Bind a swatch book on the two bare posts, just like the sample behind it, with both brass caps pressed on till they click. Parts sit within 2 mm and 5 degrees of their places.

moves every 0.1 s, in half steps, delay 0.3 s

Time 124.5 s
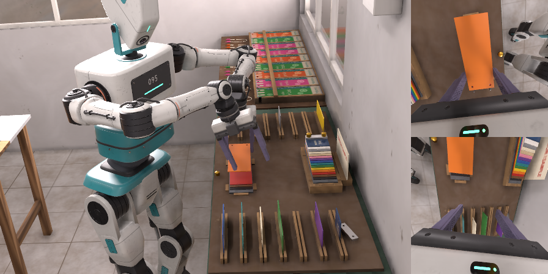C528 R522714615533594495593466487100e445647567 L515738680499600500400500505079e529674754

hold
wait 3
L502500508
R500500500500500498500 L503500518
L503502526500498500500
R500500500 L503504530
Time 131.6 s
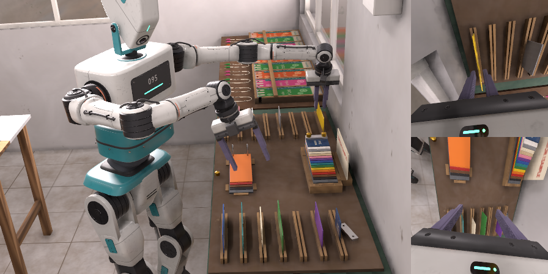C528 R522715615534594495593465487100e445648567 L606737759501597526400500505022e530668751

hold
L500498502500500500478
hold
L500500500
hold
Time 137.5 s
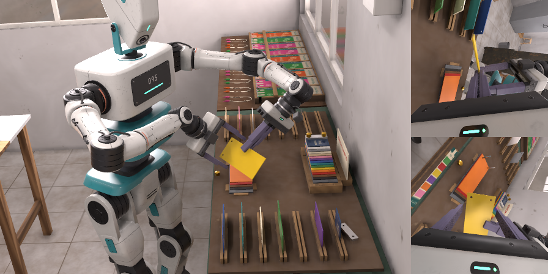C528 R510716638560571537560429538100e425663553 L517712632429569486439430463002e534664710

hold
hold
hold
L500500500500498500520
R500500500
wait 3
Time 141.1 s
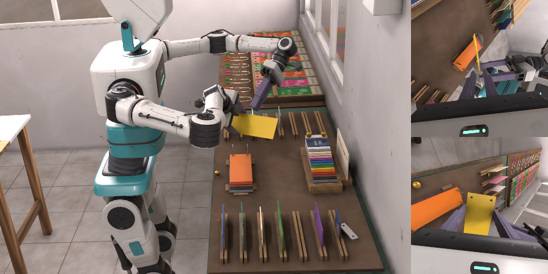C528 R518716695532571563531429564079e488663576 L531704700447569450469430436022e502661769

R500500496 L500500496
hold
hold
hold
hold
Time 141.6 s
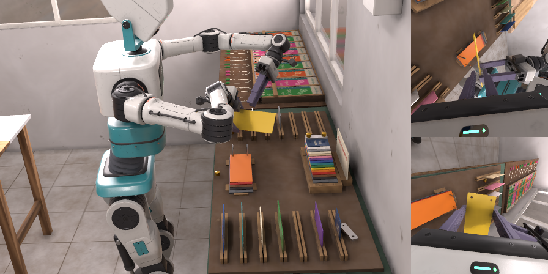C528 R517716701527571565527429565079e497663583 L529704707450569447473430434022e494661775

R500502498498504502500 L500502504500504496500
R500506494496510506500 L498504510500508492500
R502512490494518510500 L497504518502516486500
R502518486492524514500 L499506524505522480500
R503520482489528518500 L497510526505526476500
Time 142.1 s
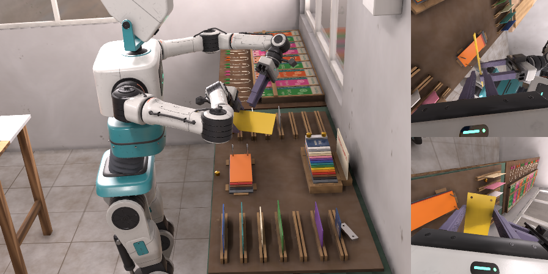C528 R517717701528572564529430565079e497663583 L529705708451570448470430435022e495661775

R501520482489530520500 L497510528503526474500
R501520482487530518500 L497510530503526474500
R501520482487528518500 L499508530503526476500
R501520480489528518500 L499508530505526476500
R501520482489530518500 L499508528505526474500
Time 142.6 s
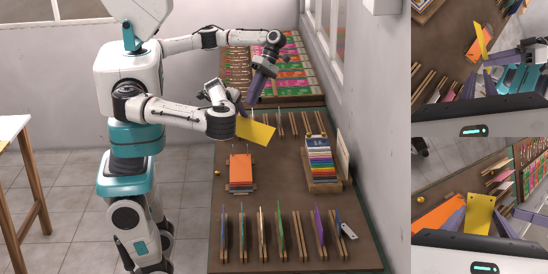C528 R517722697530582549556443560079e499663587 L528707715457581461443442442022e493658778

R499520482487530518500 L499508528505528474500
R499520482487530518500 L499508528503528476500e483488525
R499518482489530518500 L501508528503526476500
R497520482489528518500 L501508528505526476500
R497520482487528518500 L499508528505526476500
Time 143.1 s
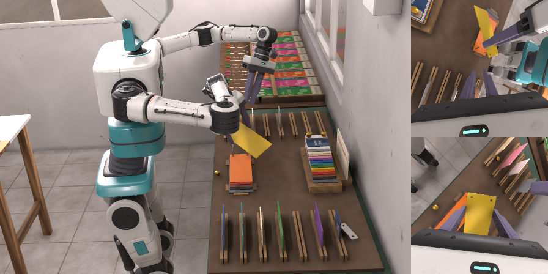C528 R517728691527591531579461546079e503663595 L528709723470592475417461459022e489656785

R499518482487530518500 L501506526503526474500
R499518482487530518500 L501506526503526474500
R497518484489528518500 L501506526505526476500
R497516484489528518500 L501506526505526476500
R497516484489528518500 L501506526503526476540
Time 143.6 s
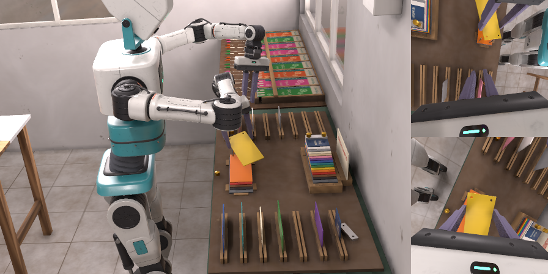C528 R517733686516598514595481524079e505663601 L528711731488598484403485481022e483655793

R496514486490524514500 L501506526503526476540
R496510490492518510500 L501506524505526476540
R498506494496510506500 L501504524505526476540
R500504496498506504500 L501504524503526476540
L499506524503526476540
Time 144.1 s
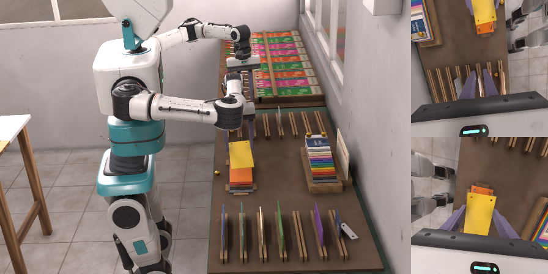C528 R516738682503600502600497500079e506665606 L528713738508599488401509507022e475656801

L499504524503526476538
L501502518503520480500
L502502512502514486500
L500502506502508494500
hold
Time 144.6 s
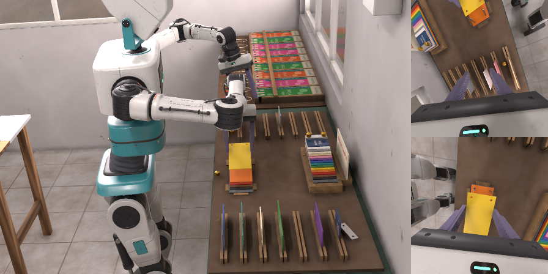C528 R516738681500600500600500496079e506666607 L528714745528595488410530531062e462657810

hold
L500500500
hold
hold
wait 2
R502500508 L500498500
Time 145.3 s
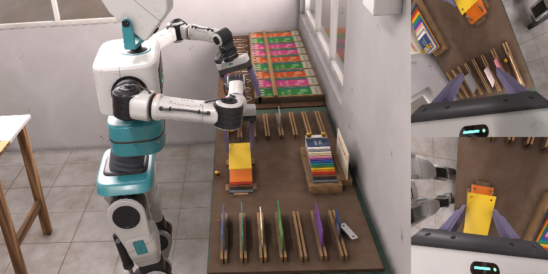C528 R516738681500600500600500496079e506665607 L528715746531594487413534536100e459658811

R501500518
R501502522500502500500
R503502522
R502506514
R500510506
R500512500
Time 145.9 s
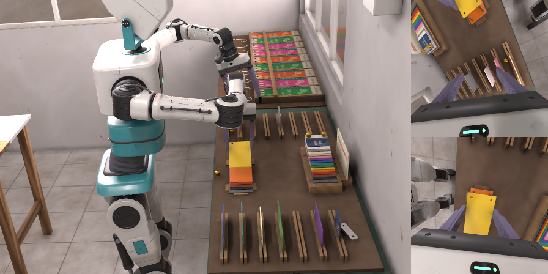C528 R516739685500600500600500495079e506666610 L528714746531594487413534536100e459658811

R500512500
R500508500
R500504500
hold
hold
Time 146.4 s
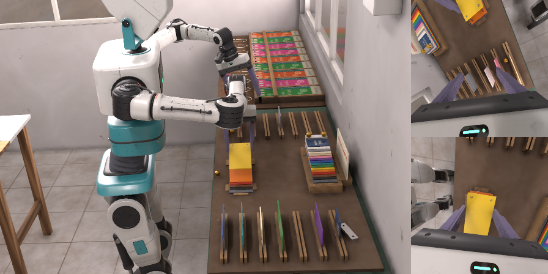C528 R516741686500600500600500495079e506667612 L528714746531594487413534536100e459658811

hold
R500516500
R500534500
R500542500
R500542500
R500530500
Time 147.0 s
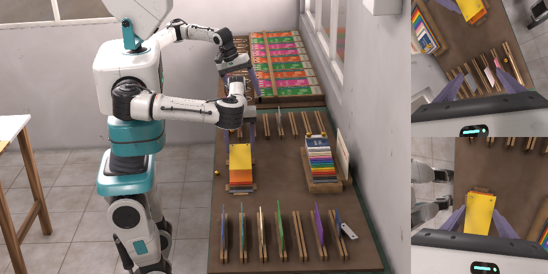C528 R516743686500600500600500495079e506668612 L528714746531594487413534536100e459658811

R500514500500500500521
hold
hold
hold
hold
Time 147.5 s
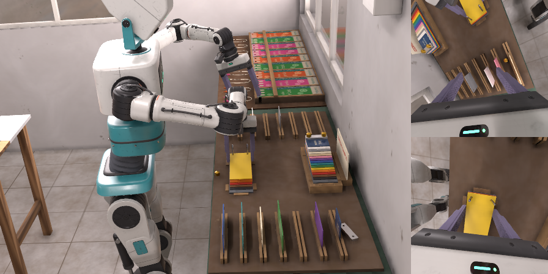C528 R516752686500600500600500495079e505673613 L528714746531594487413534536100e459658811

hold
hold
hold
R500482500
R500460498
R500438492
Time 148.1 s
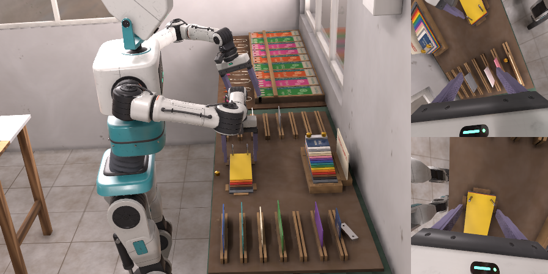C528 R516752686500600500600500495100e505673613 L528714746531594487413534536100e459658811

R503426480
R510440454
R514464428
R517480411
R519488401
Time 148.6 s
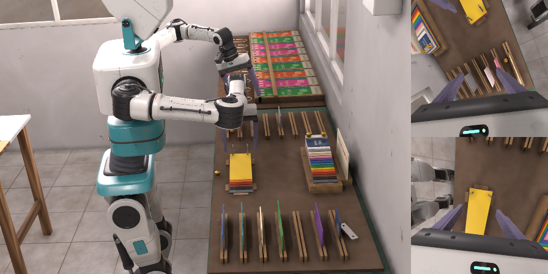C528 R517738683501600500600499495100e506666610 L528714746531594487413534536100e459658811

R519492399
R519492399
R522490397
R522490397
R519492399
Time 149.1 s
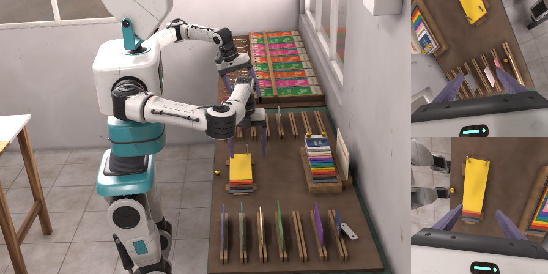C528 R522733657500600501600500495100e500662588 L528714746531594487413534536100e459658811

R519492399
R519492399
R522490397e452486454
R522490397
R519492399498500500460
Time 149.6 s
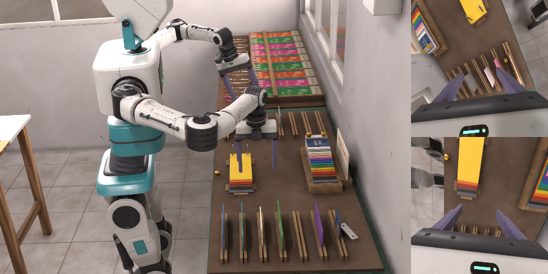C528 R528730628500600501600500495100e486661568 L528714746531594487413534536100e459658811

R519492399498500500460
R521492399500502500460
R521492399
R519494401498500500460
R517500415498500500460
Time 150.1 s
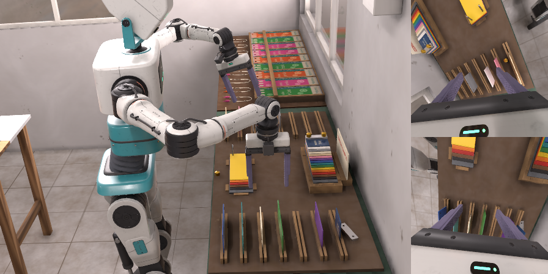C528 R535728600500600500600500495095e474659557 L528714746531594487413534536100e459658811

R512508434
R507514462
R502518486498500498500
R502514498
hold
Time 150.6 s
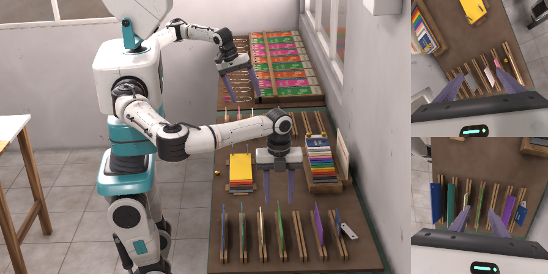C528 R539728577499600501600501495044e468659554 L528714746531594487413534536100e459658811

hold
hold
R500510492
R499522484
R498538486
R500548490
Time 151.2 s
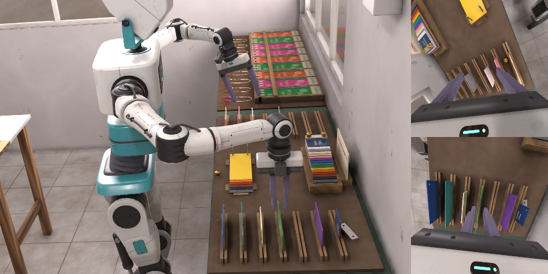C528 R539730576500600500600500495022e468659554 L528714746531594487413534536100e459658811

R500542496
R500526498
R500512500
hold
hold
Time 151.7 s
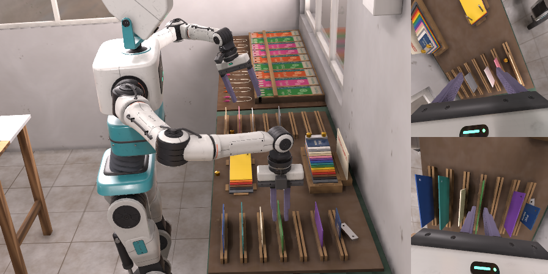C528 R539740573500600500600500495022e468662554 L529714746531594487413534536100e459658811

R500500500500500500478
hold
hold
hold
hold
hold
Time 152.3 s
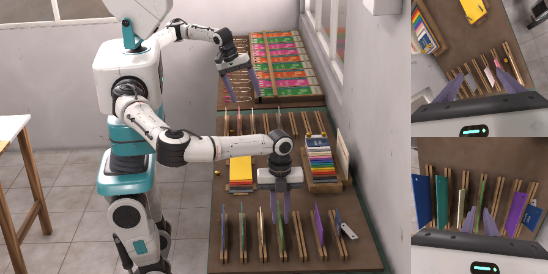C528 R539742573500600500600500495022e468663554 L528714746531594487413534536100e459658811

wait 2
R500484500
R500464500
R500436500
R500416502e496470496
R498412508500502502500
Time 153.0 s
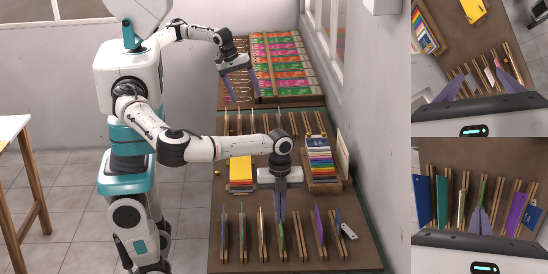C528 R539740573500600500600500495002e467662554 L529714746531594487413534536100e459658811

R495424522502504506500 L500500498
R494450550506510514500 L501498484498502496500
R489474576507516520500 L499498466496506494500
R487488596509520522500 L496496436492510490500
R486494606511522522500 L495494410490514486500
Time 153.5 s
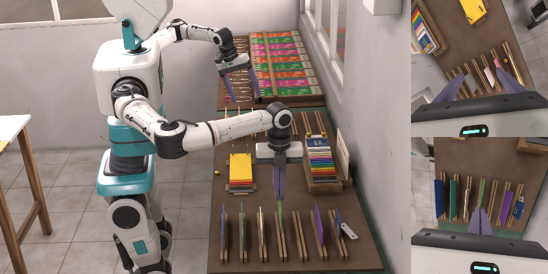C528 R539720576499600501600501493002e468656554 L528714746531594487413534536100e459658811

R484496610511522524500 L494492396489516484500
R484496610511522526500 L494492392489516484500
R486494610511522524500e545502544 L494492392489516484500e547508468
R486494608513522524500e541506539 L494490392487516484500e547510462
R486494608513522524500e539510541 L492488392487516482500e547516458
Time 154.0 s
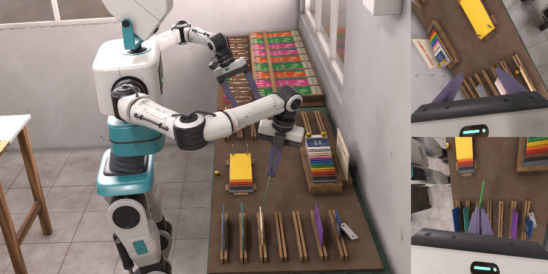C528 R535716602479597511594524476002e481656563 L528713726540589477422546542100e466660808

R486494610511522524500e534512545 L492490392489516482500e552518448
R486492610511522524500e532514545 L494492396489516484500e548516450
R486494610511522524500 L493494404488516486500e540522449
R488494610511524524500 L499500426492512488500e532520455
R490492606511522522500 L506508450494506492500
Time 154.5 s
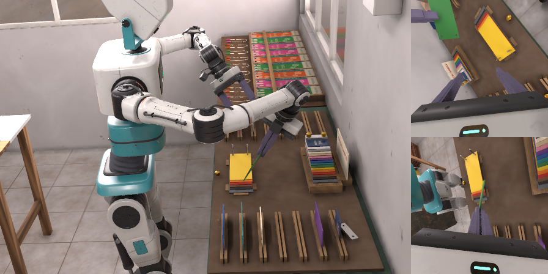C528 R531714632460587528578548461002e493658576 L526710696549578462437562547100e480663795

R491494586509518518500 L511512472
R494494562508514514500 L510512486
R497496534506508508500 L506508494
hold
R500500500
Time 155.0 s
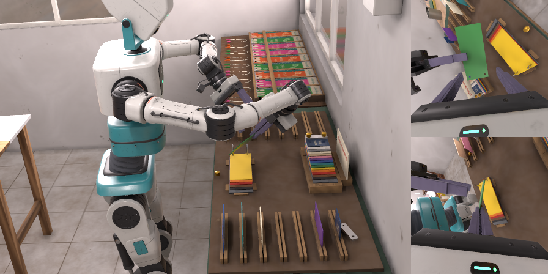C528 R527712661449574544556568452002e500663588 L527711678552571452448571548100e488668785

L500500500
R500500500
hold
L500502498
L506510494
L512518488
L514518488
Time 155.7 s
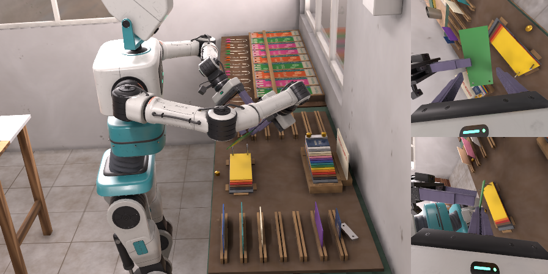C528 R526712666448571548552571452002e500664590 L528712677552571452448571548100e489669784

L510514490
hold
hold
hold
L500500500500502500469
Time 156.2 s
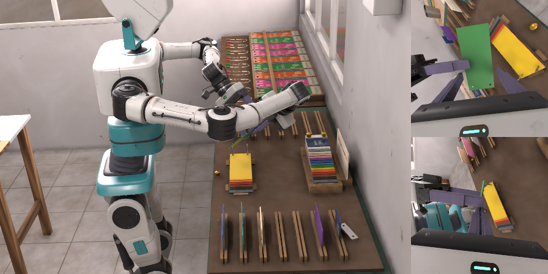C528 R526712666448571548552571452002e500664590 L531716674552571452448571548100e490671781

hold
L502500500500500500500
hold
L500500500
hold
hold
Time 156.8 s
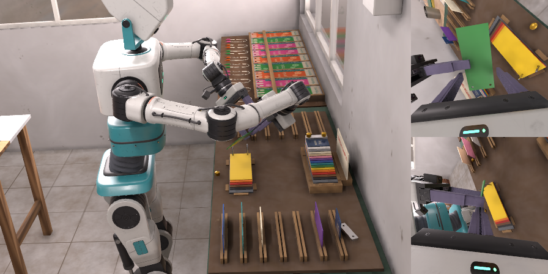C528 R526712666448571548552571452002e500664590 L531716674552571452448571548100e490671781

hold
hold
hold
hold
hold
R500500500500500500520
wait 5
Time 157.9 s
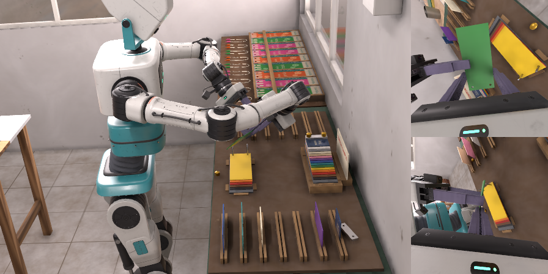C528 R526712666448571548552571452002e500664590 L531716674552571452448571548079e490671781

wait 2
R510484488
R521470477 L498500500500498502500
R521470463498496496500 L496506502502494506500
R512480448496492492500 L494512504506490512500
R496500428492488486500 L490520506509484518500
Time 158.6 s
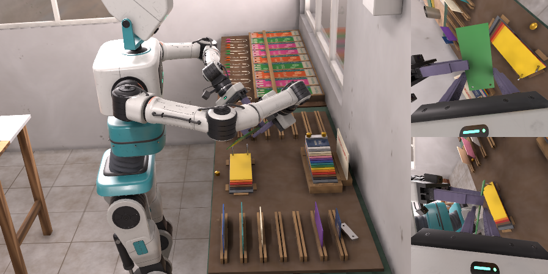C528 R527710665448571548552571452022e501664590 L531716674552571452448571548079e490671781

R479518411491482480500 L486526508511480522500
R471526401489478476500 L482528507511478524500
R471528399489476474500e452486430 L482528507511476526500
R471528399489476476500 L482528507511476526500
R473526397489476476500 L482528507511476526500
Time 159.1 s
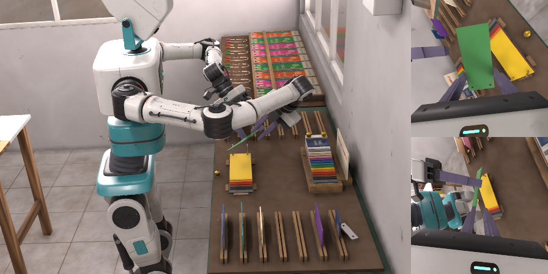C528 R528708648452578540564562455022e497660582 L528721675547580462433560545079e493671776

R473526397489476476500 L482528509511476526500
R473526399489478476500 L482526507511478526500
R473526399487478476500 L482526507511478524500
R473526399487476476500 L480526507511476524500
R475524399489476476500 L480524505511478526500
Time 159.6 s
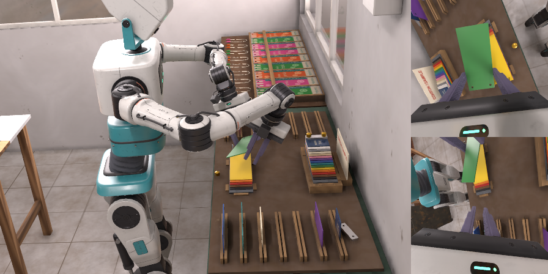C528 R521715619467592522586539467022e481658563 L523729678531593481412536532079e497671765

R475524399489478476500 L482522505511478524500
R477524405489480478500 L484520505509482520500
R479526417491482480500 L486516504507486516500
R486528443492486486500 L492510504504490510500
R491528468494492492500 L496506502502494506500
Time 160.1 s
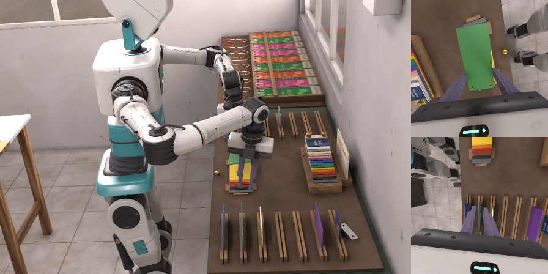C528 R514723590488599506598512484022e457658549 L518736679509599496401510513079e499673756

R496520486
R500512496500500500500
hold
hold
hold
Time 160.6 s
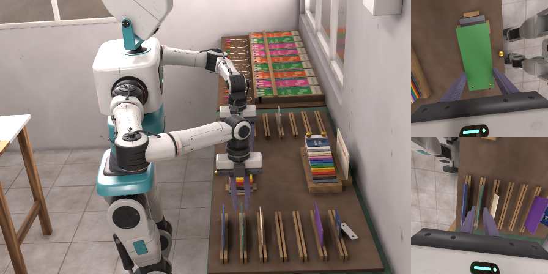C528 R511730576500600500600500495022e443658545 L516738680500600500400500505079e499675753

hold
R500500500
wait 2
R498510492 L500500508
R498522486 L501502518
R498538486 L501502526
R498550490 L501502528
R500540494 L501504522
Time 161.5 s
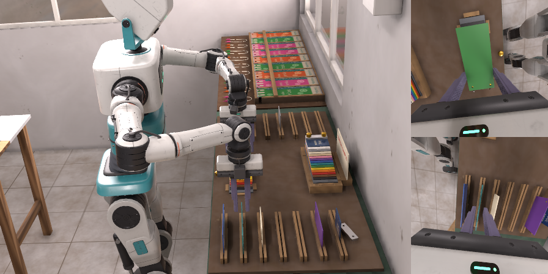C528 R511731576500600500600500495022e443658545 L516738681500600500400500505079e499675754

R500524498 L502506512
R500512500 L500510504
L500512500
L500510500
L500508500
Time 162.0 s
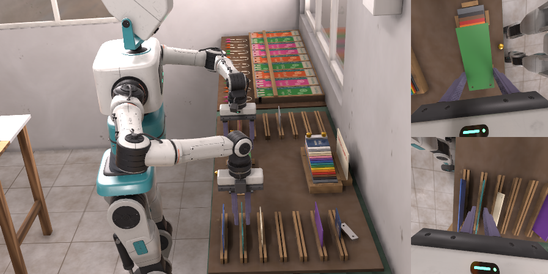C528 R511741573500600500600500495022e443659545 L516739687500600500400500505079e498676760

hold
hold
hold
L500516500
L500532500
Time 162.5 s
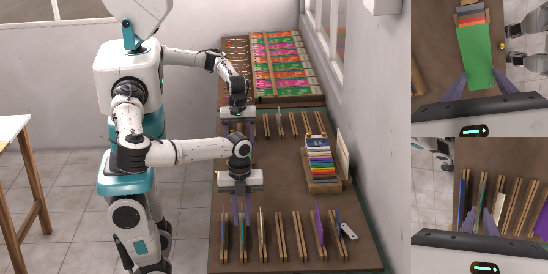C528 R511742573500600500600500495022e443659545 L516742687500600500400500505079e498677760

L500540500
L500540500
L500526500
L500510500
hold
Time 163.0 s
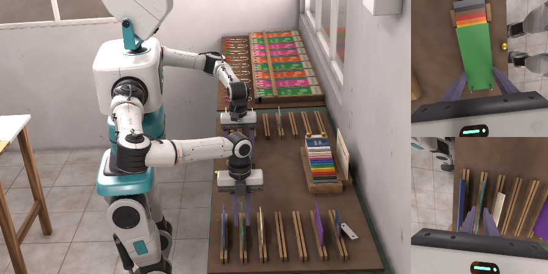C528 R511741573500600500600500495022e443659545 L516749687500600500400500505079e497680759

hold
R500500500500500500478 L500500500500500500521
hold
hold
hold
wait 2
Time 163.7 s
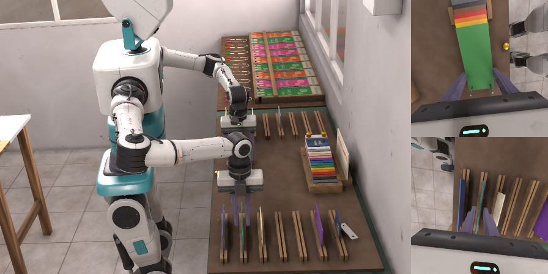C528 R511741573500600500600500495014e443659545 L516751687500600500400500505079e496681759

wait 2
R500486500 L500482502
R500466500 L500460500e508474502
R500438500 L500438498500502498500
R500416502 L502424498498506494500
R500412508500502502500 L506432498494512488500
